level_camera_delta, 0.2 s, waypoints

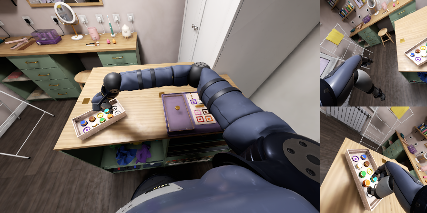R -271 447 327, -1 100 1, -97 -2 26, 19, tips 15 24 124, 15 71 125, 6 43 73, -10 41 64, -22 40 58. L -514 226 73, 0 100 0, 60 0 -80, 96, tips 15 12 123, 21 -106 124, 4 -106 125, -13 -107 122, -28 -104 102. Camera 536, 0 78 62, 100 0 0

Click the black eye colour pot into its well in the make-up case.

R559501513499501499501t500500500i501499500m500500501r500500502l501500501 L500500500500500500500
